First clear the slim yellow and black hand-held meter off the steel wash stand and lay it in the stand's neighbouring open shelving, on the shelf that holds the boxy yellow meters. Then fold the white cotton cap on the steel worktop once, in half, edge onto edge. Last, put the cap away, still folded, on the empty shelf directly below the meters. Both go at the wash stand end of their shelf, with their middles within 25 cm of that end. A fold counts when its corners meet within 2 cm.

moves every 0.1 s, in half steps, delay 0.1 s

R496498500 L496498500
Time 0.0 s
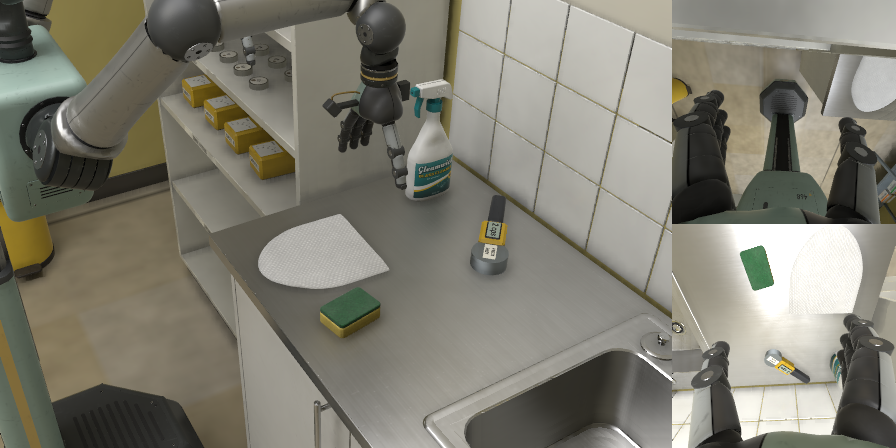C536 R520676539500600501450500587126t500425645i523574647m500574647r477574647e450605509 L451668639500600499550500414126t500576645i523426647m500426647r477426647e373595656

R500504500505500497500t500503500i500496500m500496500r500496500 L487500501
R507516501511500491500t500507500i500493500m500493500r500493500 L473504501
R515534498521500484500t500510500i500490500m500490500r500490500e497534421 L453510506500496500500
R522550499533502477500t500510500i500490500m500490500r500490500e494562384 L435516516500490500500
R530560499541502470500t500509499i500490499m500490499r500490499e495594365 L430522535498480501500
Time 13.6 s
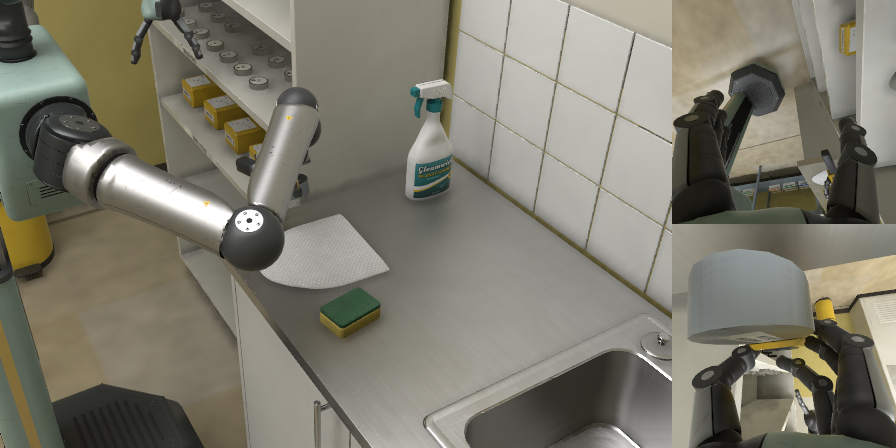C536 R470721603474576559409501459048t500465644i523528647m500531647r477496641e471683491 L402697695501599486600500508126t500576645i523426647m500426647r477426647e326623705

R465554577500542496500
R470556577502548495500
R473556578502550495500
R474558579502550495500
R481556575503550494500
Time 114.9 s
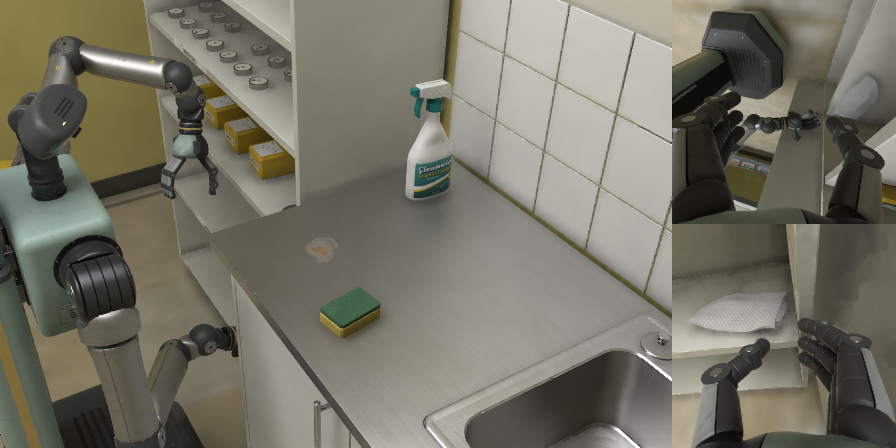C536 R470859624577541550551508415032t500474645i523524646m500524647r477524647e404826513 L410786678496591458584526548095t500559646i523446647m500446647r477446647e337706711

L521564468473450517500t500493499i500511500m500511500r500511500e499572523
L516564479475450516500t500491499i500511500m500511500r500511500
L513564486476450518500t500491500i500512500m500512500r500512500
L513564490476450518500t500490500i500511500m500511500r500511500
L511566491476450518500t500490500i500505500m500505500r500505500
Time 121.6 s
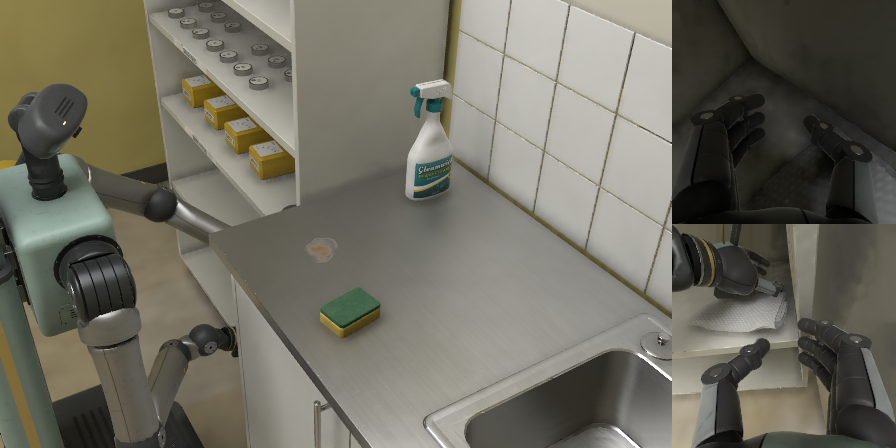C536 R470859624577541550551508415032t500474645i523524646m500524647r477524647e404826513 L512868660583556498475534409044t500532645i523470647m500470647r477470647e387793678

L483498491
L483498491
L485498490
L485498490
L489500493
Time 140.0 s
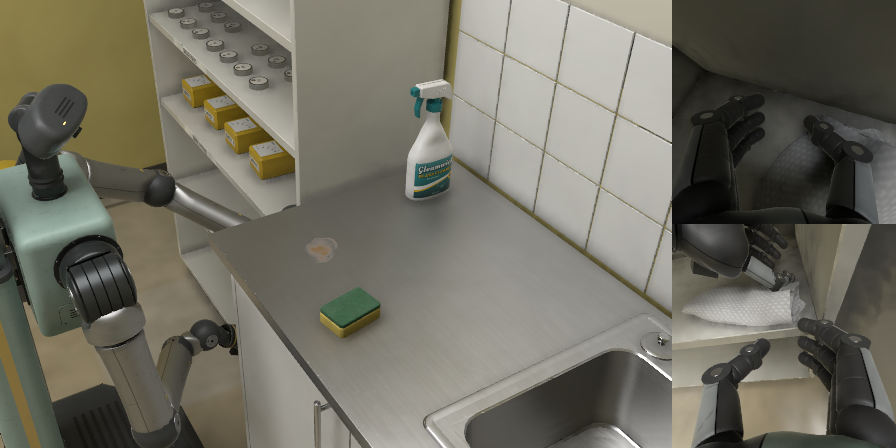C536 R467868632573549547550508414031t500475645i523524647m500524647r477524647e411826522 L503868652572563471442531425044t500532645i523470647m500470647r477470647e385786686

R501522518 Lt500500501
R503518517
R507512512
R508504509
R508500507 Lt500499500
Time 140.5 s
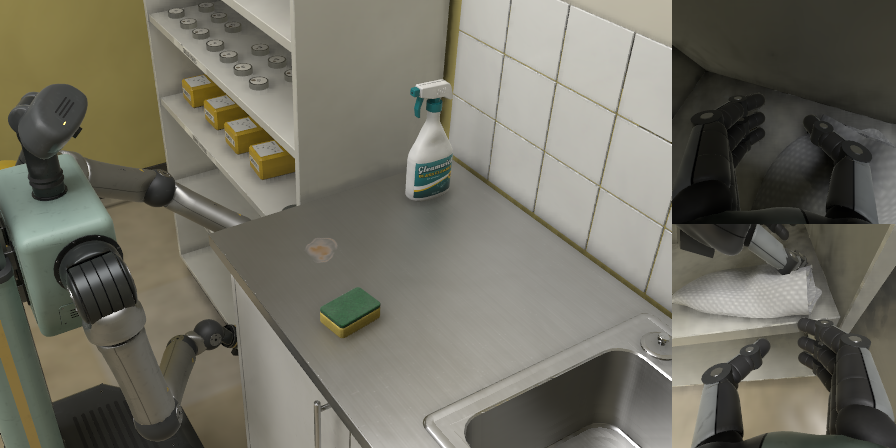C536 R468874637573551546550508414031t500475645i523524647m500524647r477524647e410827528 L503868652572563471442531425044t500532645i523470647m500470647r477470647e385786686

R506498503
hold
hold
R504498502 L496500498
R502498503i500501501 Lt500500499
R501496502 L494498497
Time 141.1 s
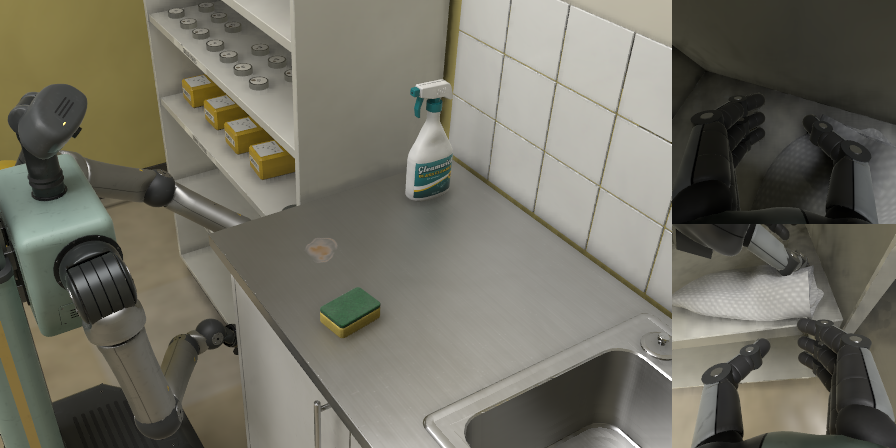C536 R469874638573551546550508414031t500475645i523524646m500524647r477524647e410827529 L503868652572563471442531425043t500531645i523470647m500470647r477470647e385786686

R501496502 L491498496
R501498502i500500501 L491498496t500501500
L493496495
L494494497
L494492497t500502500
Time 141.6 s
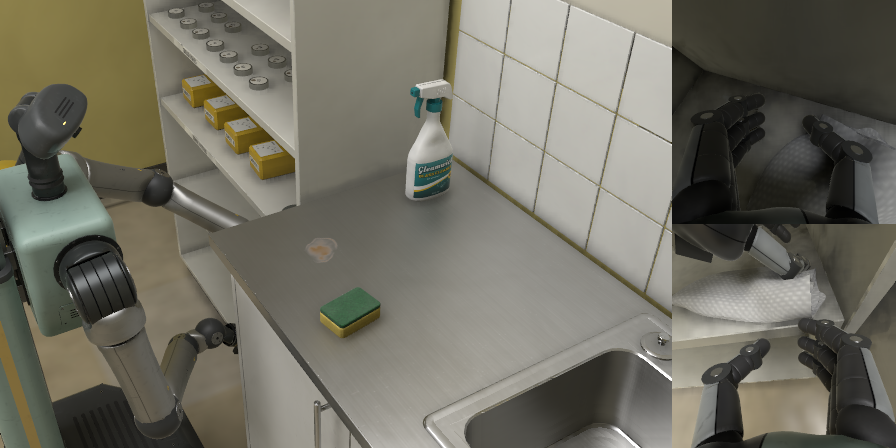C536 R468874638573551546550508414031t500475645i523525647m500524647r477524647e410827530 L501868651572563471442531425043t500531644i523470647m500470647r477470647e384787687

L494490497
L494490497
Ri500499501 L494494497t500500501
L494496497
L493498495t500499500
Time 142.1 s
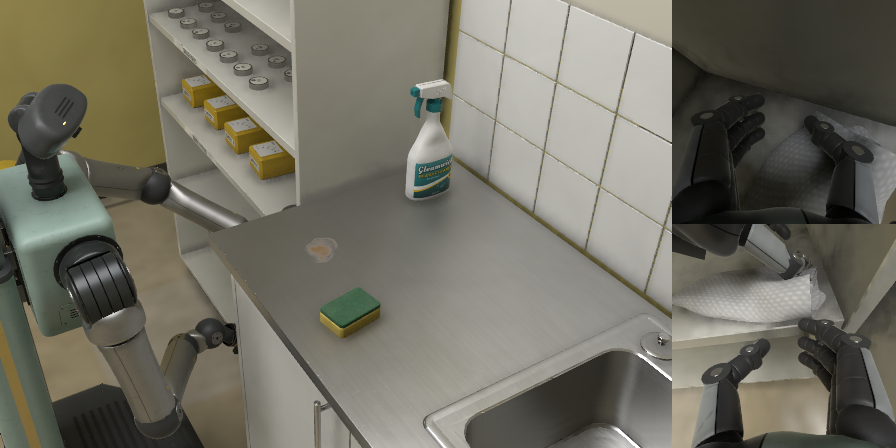C536 R468874638573551546550508414031t500475645i523525647m500524647r477524647e410827530 L500866650572563471442531425044t500532645i523470647m500470647r477470647e382786689

Ri500499500 L493498495e498496504
L493498495e500496504
L494498497
L496498498t500501500
hold
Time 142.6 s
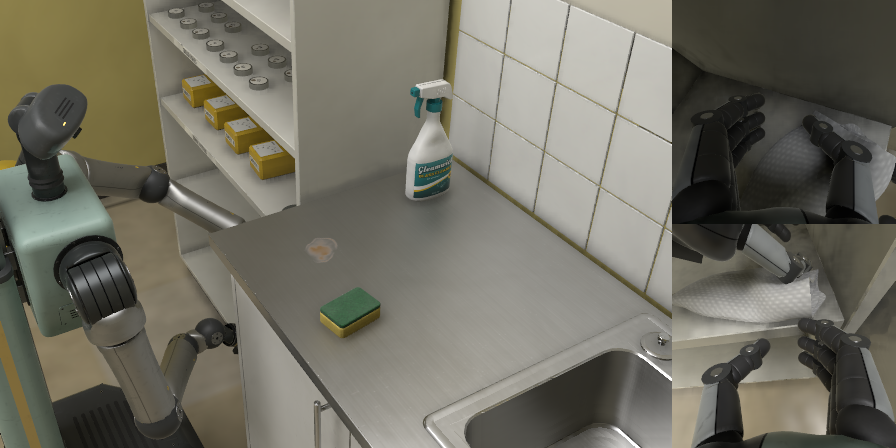C536 R468874638573551546550508414031t500475645i523524647m500524647r477524647e410827529 L498866649572563471442531425043t500531645i523470647m500470647r477470647e381786690

hold
L497498499
Ri500498500 L494498497
L493498495
L494498497
L495500498
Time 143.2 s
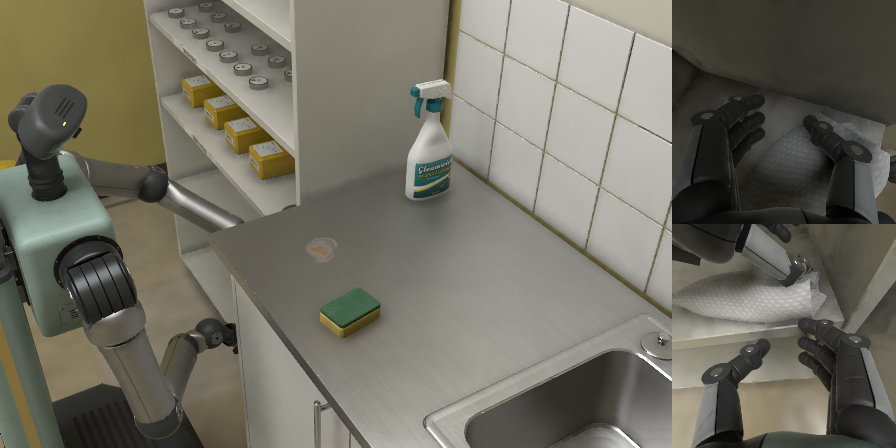C536 R468874638573551546550508414031t500475645i523524647m500524647r477524647e410827530 L497866648572563471442531425043t500531645i523470647m500470647r477470647e380786691

L495502498t500501501
L497504499
L499506498t500502501
L499506498
L499506498t500502500
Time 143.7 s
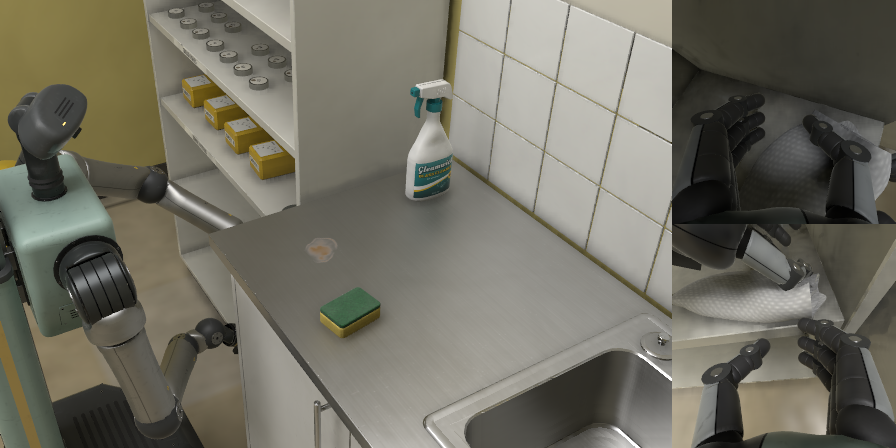C536 R468874638573551546550508414031t500475645i523524647m500524647r477524647e410827529 L496867648572563471442531425043t500531645i523470647m500470647r477470647e380787691

R500498500500500500500 L499498498
hold
hold
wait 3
L498502501
Ri500501500 L501502502t500503500
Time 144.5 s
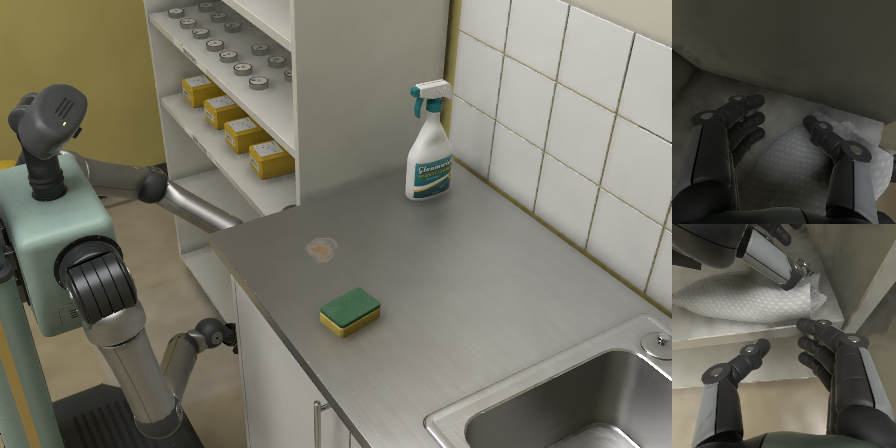C536 R468874638573551546550508413031t500475645i523523647m500524647r477524647e410827530 L496867648572563471442531425043t500531645i523470647m500470647r477470647e380787691

L504502502
L507500505
L511500507502500499500
Ri500501500 L511500507t500501500
L508500507
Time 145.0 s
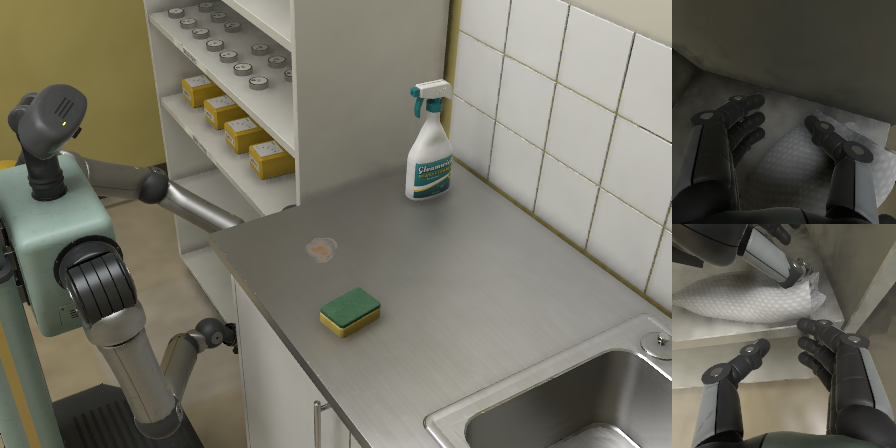C536 R468874638573551546550508414031t500475645i523523647m500524647r477524647e410827530 L498867649572563471442531425045t500533645i523470647m500470647r477470647e381787690

L508500507
R499500498i500501500
Lt500499500
hold
hold
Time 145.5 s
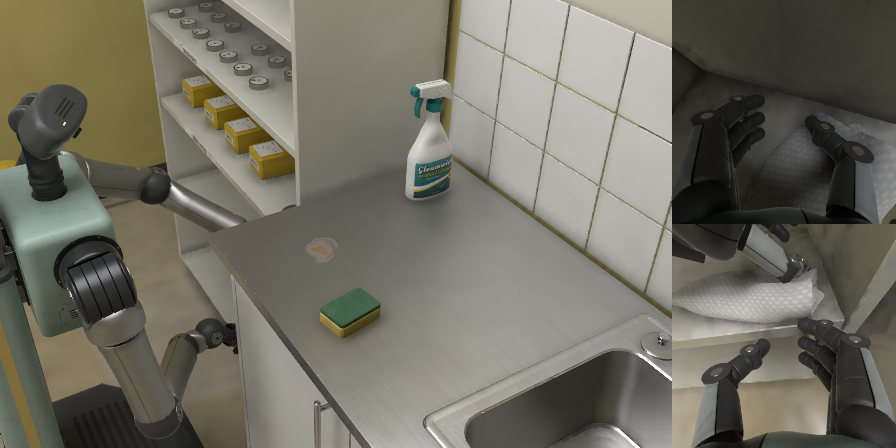C536 R468874638573551546550508414031t500475645i523524647m500524647r477524647e410827529 L499867650572563471442531425045t500533645i523470647m500470647r477470647e382786689

L497500499
L494500497t500499501
L491500496
L490498494
L492496493
L493494495t500501500
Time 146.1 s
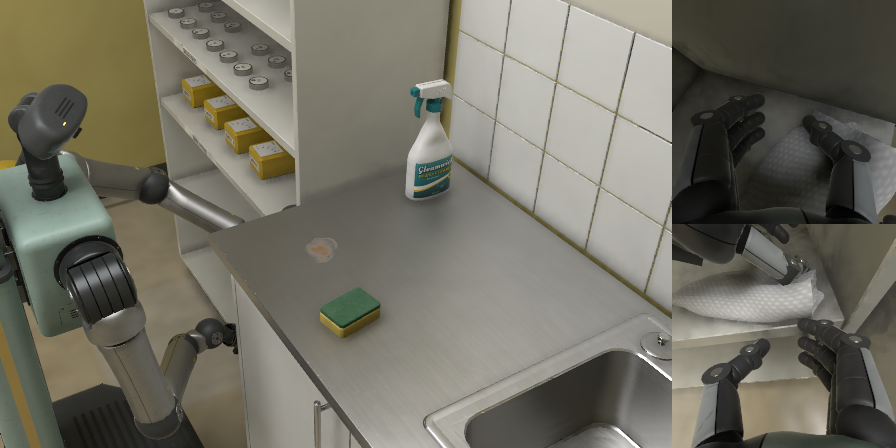C536 R468874638573551546550508414031t500475645i523524646m500524647r477524647e410827529 L498867650572563471442532425042t500530645i523470647m500470647r477470647e381787690

L493492495
L493492495t500501500
L490494494t500502500
L490496494
L490498494
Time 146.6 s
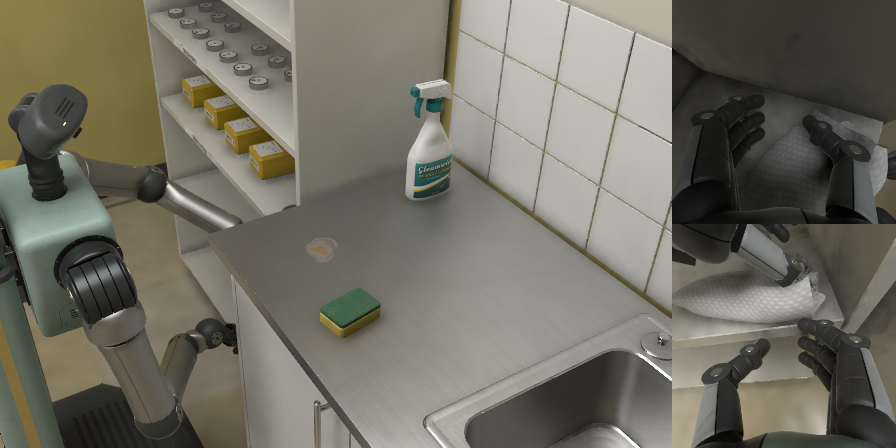C536 R468874638573551546550508414031t500475645i523524646m500524647r477524647e410827529 L495866648572563471442532425043t500531645i523470647m500470647r477470647e379787691

R500498500 L490498494
L490498494
L491498496t500501499
hold
hold
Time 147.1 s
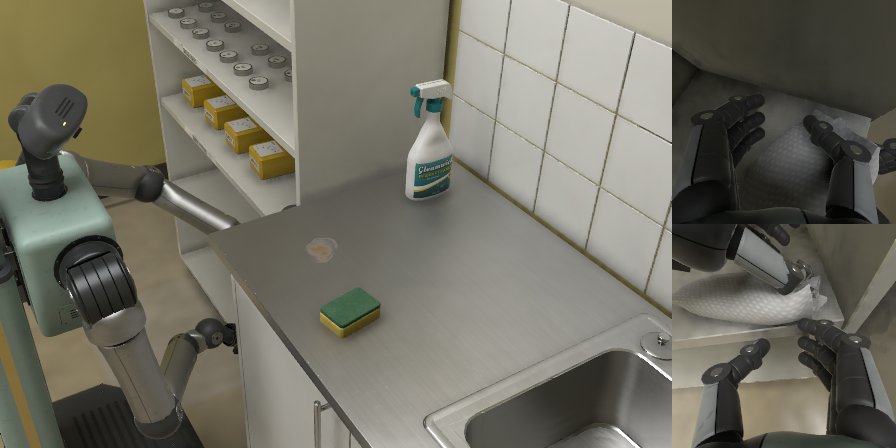C536 R468874638573551546550508414031t500475645i523524646m500524647r477524647e410827529 L493866647572563471442532425044t500531645i523470647m500470647r477470647e377787693

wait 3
L498500497
L496500498t500501501
L496502498
L496502498
L496504498
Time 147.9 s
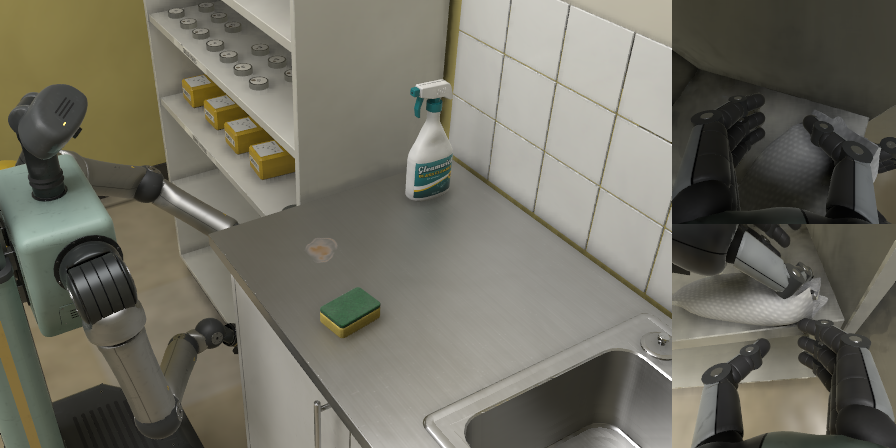C536 R468874638573551546550508414031t500475645i523524646m500524647r477524647e410827530 L493866647572563471442532425044t500532645i523470647m500470647r477470647e377787693

L497504499
L499506498
Ri500501501 L497506499t500503501
L500498500
L500498500
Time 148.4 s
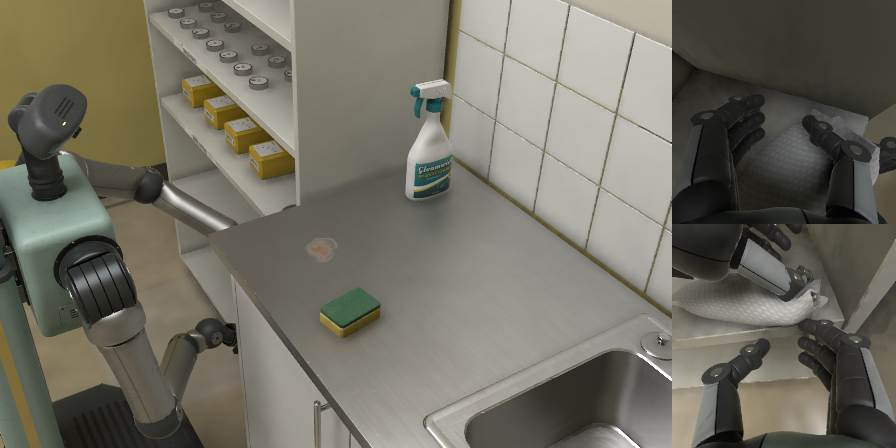C536 R468874638573551546550508414031t500475645i523524647m500524647r477524647e410827530 L492867646572563471442531425043t500531645i523470647m500470647r477470647e377788692

Lt500503500
L497500499
Ri500501500 Lt500503500
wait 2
L499502498
L500504500
L505504504
L510502506
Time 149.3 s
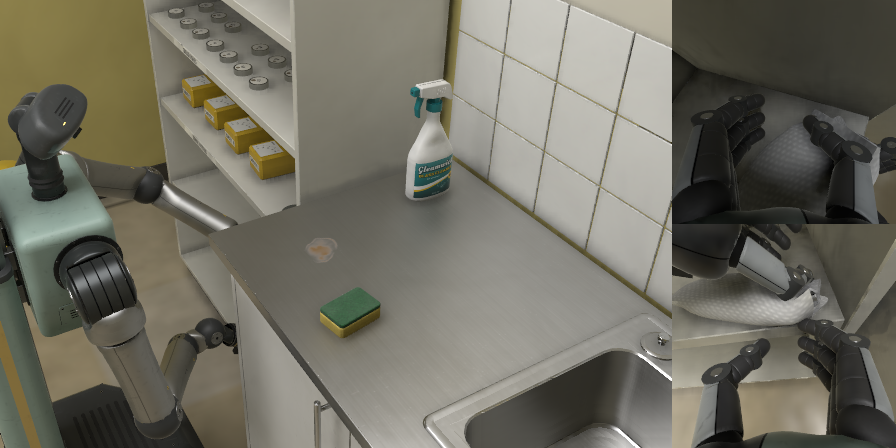C536 R468874638573551546550508414031t500475645i523524647m500524647r477524647e410827530 L493866647572563471442531425044t500532645i523470647m500470647r477470647e377788692

L514502508
L514502508
L515502510
L515502510
L511502507
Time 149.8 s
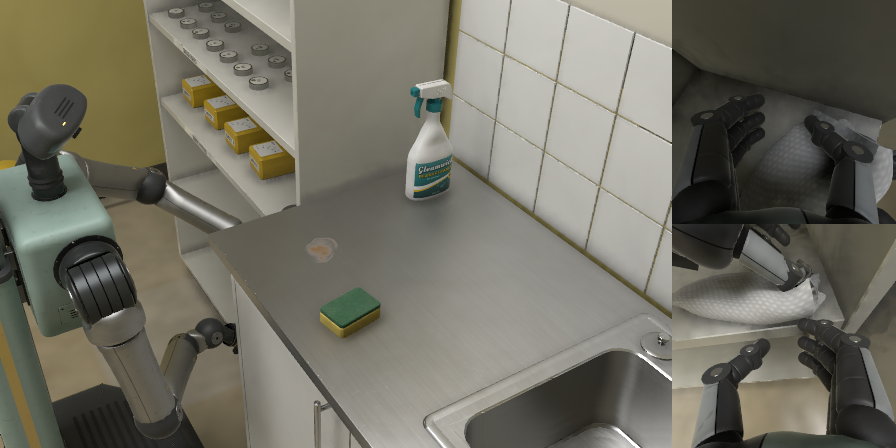C536 R468874638573551546550508414031t500475645i523524647m500524647r477524647e410827530 L496867649572563470442531425045t500533645i523470647m500470647r477470647e379787691

L509502508t500500501
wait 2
L500502500
hold
Lt500500499
R499498498 L501502502
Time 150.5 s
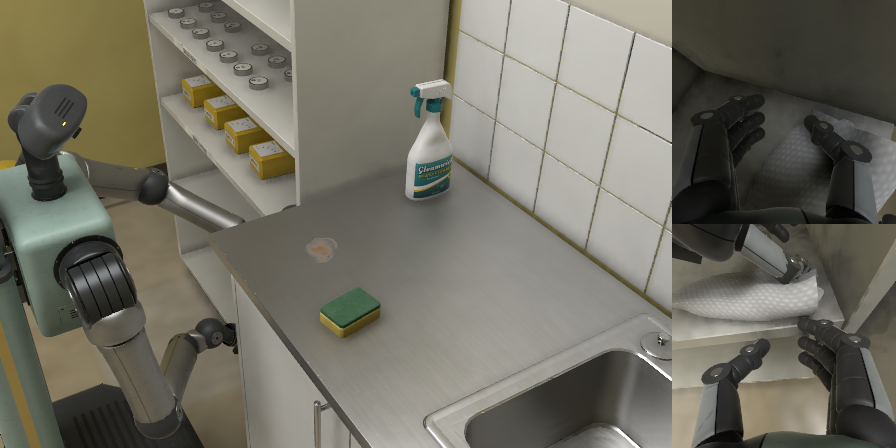C536 R468874638573551546550508414031t500475645i523524647m500524647r477524647e410827530 L498866650572563471442531425045t500532645i523470647m500470647r477470647e381787690

R495496496 L504502502
R492494491 L507502505t500499500
R489490485 L511500507
R489484481i500499500 L513500511t500500501
R493476476 L514502513
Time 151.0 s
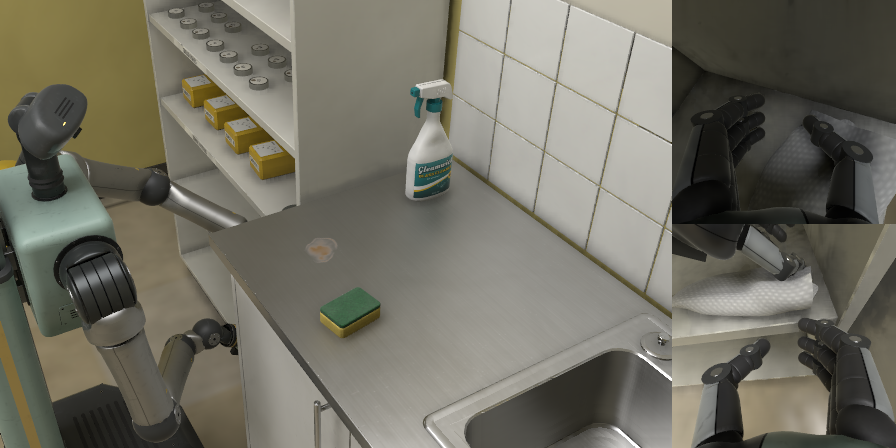C536 R467872636573551546550507414031t500475645i523524647m500524647r477524647e409827527 L500867651572563471442531425043t500531645i523470647m500470647r477470647e382787689

R500470472 L516500512
R507466471501500497500 L515500510
R509464472503498494500 L515502510
R511464471507498489500e516492463 L516500512
R512468473507500489500 L513498511
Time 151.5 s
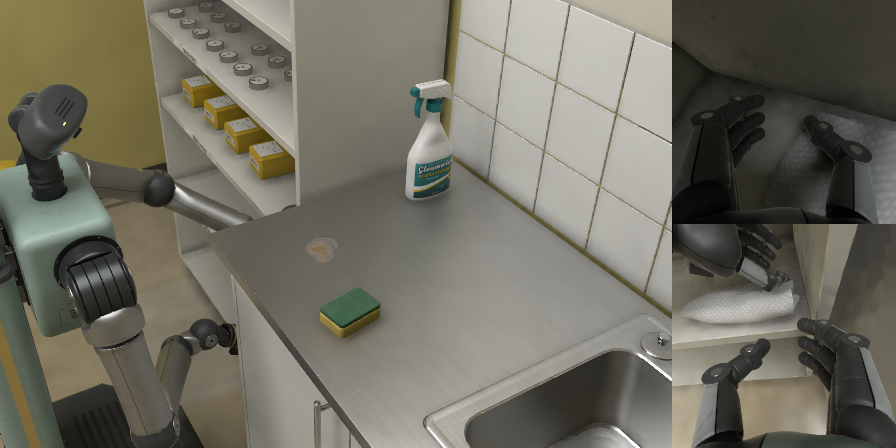C536 R468864628574548548551507414031t500475645i523524647m500524647r477524647e410826519 L504867654572563471442531425044t500532645i523470647m500470647r477470647e385787686

R511474478506500490500 L511498507
R506482485505500493500 L507498505
R502492492
hold
L500500500
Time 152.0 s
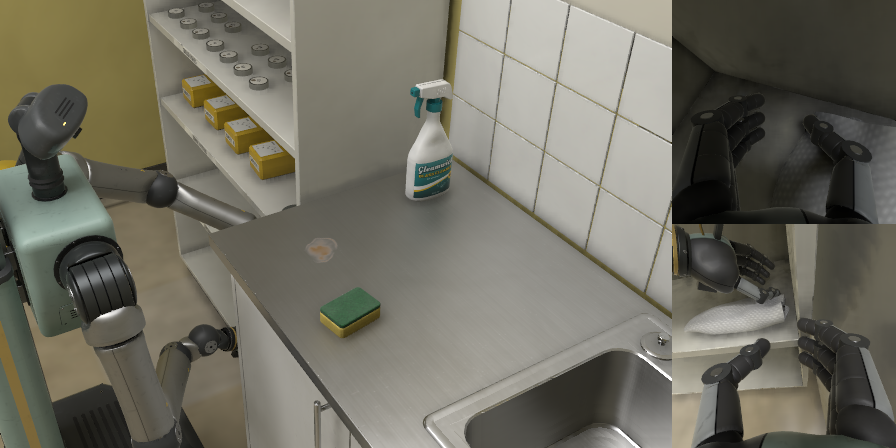C536 R470859624577541550551508415031t500475645i523524647m500524647r477524647e412825513 L506867656572563471442532425044t500532645i523470647m500470647r477470647e387786685

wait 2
L500496500t500499499
L499496498499500498500
L497494499499498498500
L497492499499498498500
L497486499500496496500
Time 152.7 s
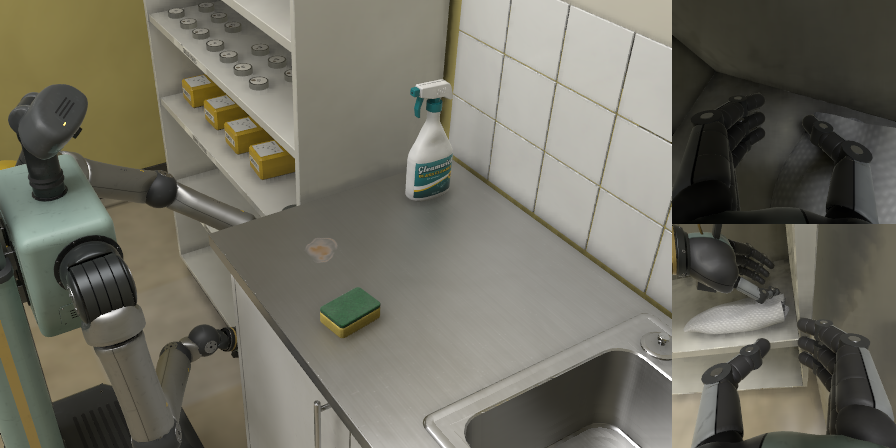C536 R470859624577541550551508414031t500475645i523524647m500524647r477524647e412825513 L506866656573562471443532424043t500531644i523470647m500470647r477470647e387786685

L496486500499494494500e488500511
L494484501498492492500t500501501
R499498498 L493480504497488490500
L490480506496486489500
L490478506496484489500
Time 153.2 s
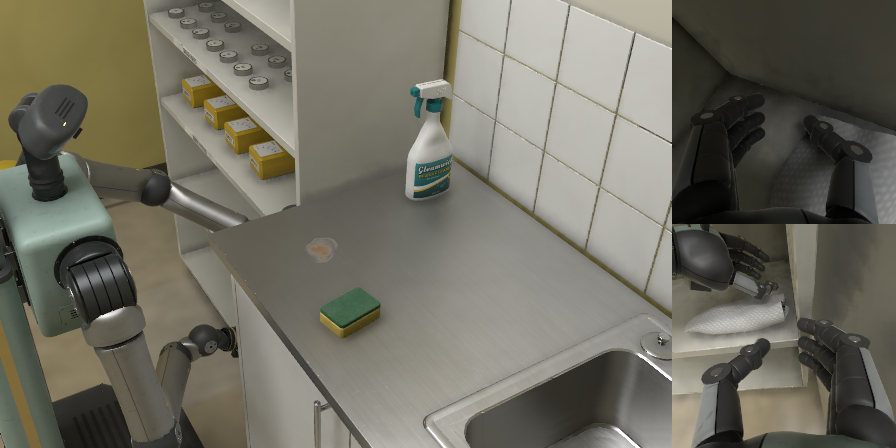C536 R470859624577541550551508415031t500475645i523524647m500524647r477524647e412825513 L505862657579557476451534419044t500532645i523470647m500470647r477470647e382787689

L489476509499484489500
L485474511499482489500
L487476510498484492500
L490484506499488494500
R500498500 L497490502
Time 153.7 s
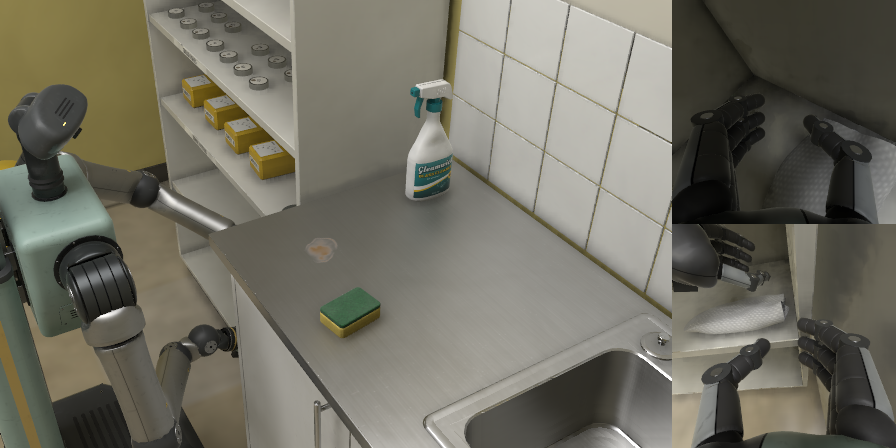C536 R470859624577541550551508415031t500475645i523524647m500524647r477524647e412825513 L502856659586549488467535412044t500532645i523470647m500470647r477470647e373791692

hold
L498498501
hold
hold
hold
R496498498t500497500i500503500m500503500r500503500 L483496503499498498500t500503500i500497500m500497500r500497500
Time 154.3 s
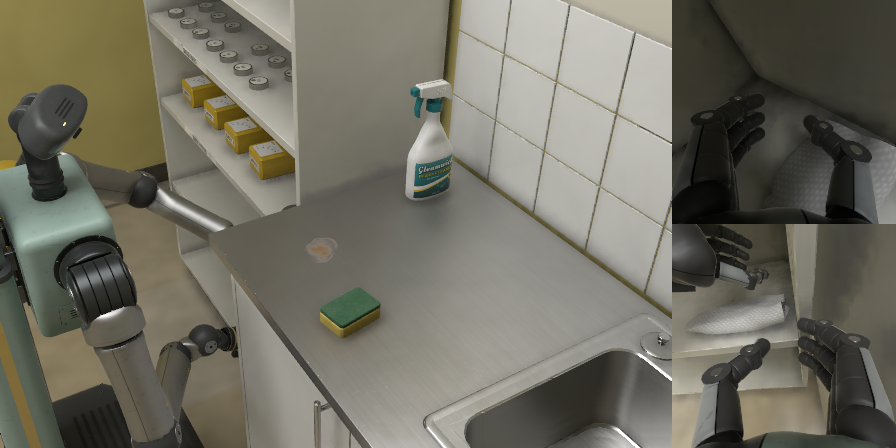C536 R470859624577541550551508414031t500475645i523524647m500524647r477524647e412825513 L501856660587548489469536412044t500532645i523470647m500470647r477470647e372791692

R492498498t500493500i500507500m500507500r500506500 L464496509497496499500t500506500i500493500m500493500r500493500
R485496494t500491500i500509500m500509500r500509500 L437494515496492498500t500510500i500490500m500490500r500490500e447498528
R482494492 L418492521495490496500t500511500i500489500m500489500r500489500e428496536
R479494491r500504500 L403494523494490494500e414496535
R479496491 L398492523493490495500i500496500m500496500
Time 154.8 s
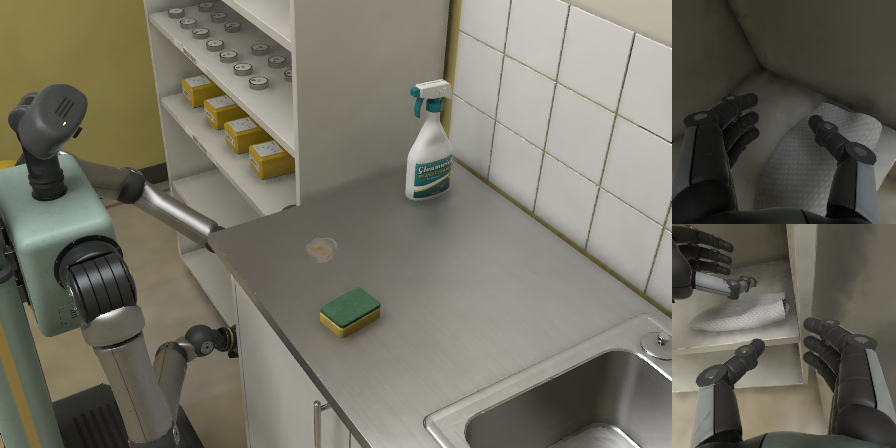C536 R467858623577541550551508415046t500467645i523531647m500532647r477532647e411825512 L489854663588547492474534409061t500540645i523461647m500461647r477461647e361791698

R479494491 L396492520493486495500
R476496490 L396494515493482495500
R477496492 L394496507490480494500e418496510
R480494493 L394496500488478495500
R485496494 L400496497488478495500
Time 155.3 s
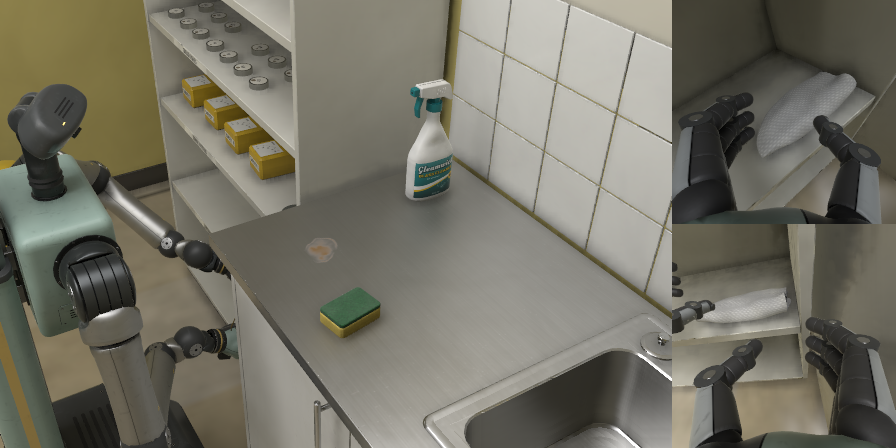C536 R461857621577541550551508415050t500466645i523533647m500533647r477533647e407825510 L460853668590543502489527404069t500544645i523457647m500457647r477457647e336790704

R491498496 L408496497490480494500
L429498496494484497500
L456498500496488498500
L478500498
hold
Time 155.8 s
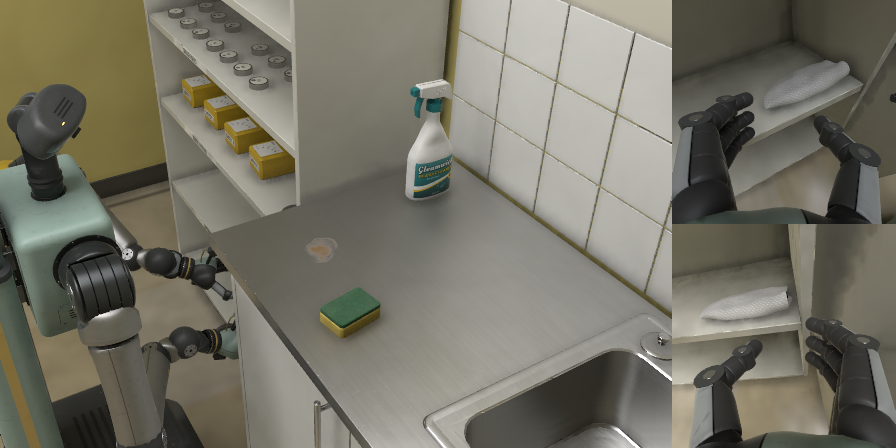C536 R459857620577541550551508415050t500466645i523533647m500533647r477533647e406825510 L438852667590541514506519402069t500544645i523457647m500457647r477457647e321790702

hold
hold
hold
hold
hold
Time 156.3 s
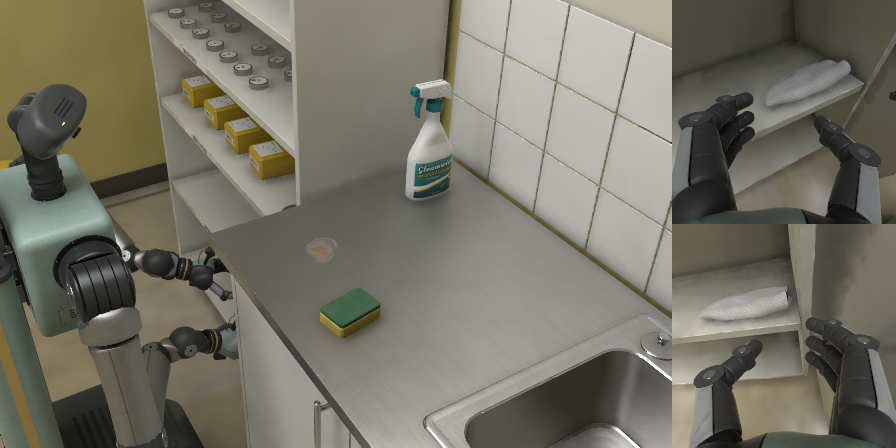C536 R459857620577541550551508415050t500466645i523533647m500533647r477533647e406825510 L437852667590540514507519402069t500544645i523457647m500457647r477457647e321790702

hold
hold
hold
hold
hold
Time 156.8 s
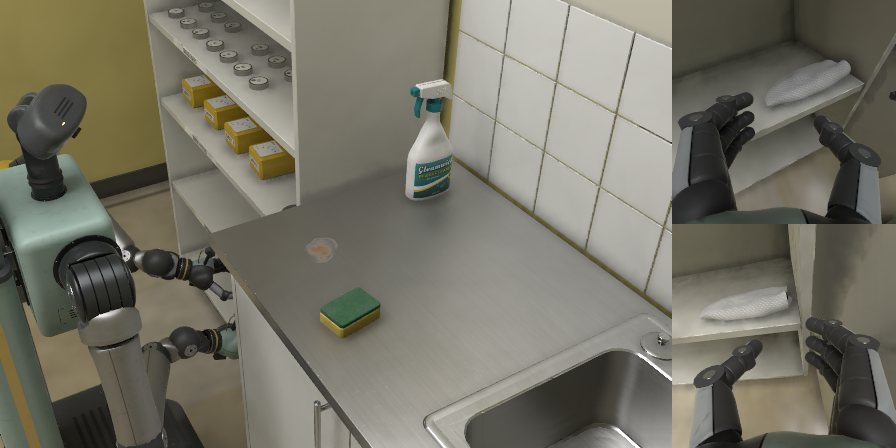C536 R459857620577541550551508415050t500466645i523533647m500533647r477533647e406825510 L437852667590540514507519402069t500544645i523457647m500457647r477457647e321790702

done
